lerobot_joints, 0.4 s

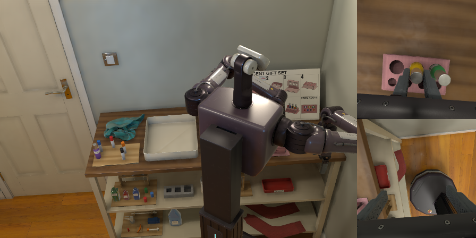R joints 81 67 -97 124 -78 -12 20, 359 -258 144, 0 0 -100, -81 -58 -1, 110. L joints 93 6 -121 88 -65 -6 29, 477 34 93, 16 13 -98, 59 -81 -1, 24. Torso joints 809. Base. Camera -945 -507 1440, 60 50 -63, 58 -81 -9
{"right_j1.pos": 81.0, "right_j2.pos": 67.1, "right_j3.pos": -97.3, "right_j4.pos": 124.2, "right_j5.pos": -78.5, "right_j6.pos": -11.9, "right_j7.pos": 20.4, "right_grip.pos": 100, "left_j1.pos": 93.3, "left_j2.pos": 6.1, "left_j3.pos": -121.1, "left_j4.pos": 88.0, "left_j5.pos": -65.2, "left_j6.pos": -6.3, "left_j7.pos": 28.6, "left_grip.pos": 22, "t1.pos": 809.0, "forward.pos": 0.0, "left.pos": 0.0, "turn_left.pos": 0.0}

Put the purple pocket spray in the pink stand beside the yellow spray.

{"right_j1.pos": 81.0, "right_j2.pos": 67.2, "right_j3.pos": -97.3, "right_j4.pos": 124.3, "right_j5.pos": -78.5, "right_j6.pos": -11.9, "right_j7.pos": 20.5, "right_grip.pos": 100, "left_j1.pos": 95.4, "left_j2.pos": 7.6, "left_j3.pos": -119.4, "left_j4.pos": 90.7, "left_j5.pos": -66.9, "left_j6.pos": -5.5, "left_j7.pos": 29.6, "left_grip.pos": 25, "t1.pos": 809.1, "forward.pos": 0.0, "left.pos": 0.1, "turn_left.pos": 0.0}
